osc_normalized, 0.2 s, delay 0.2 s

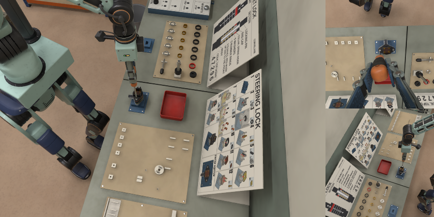R 398 171 1050, 0 0 -100, -55 83 0, 31. Base. Camera 762 -244 1768, -24 42 -87, 87 50 0

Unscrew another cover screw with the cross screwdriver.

[-0.005, -0.004, 0.000, 0.001, 0.001, -0.687, 0.69, 0.000, 0.000, 0.000]
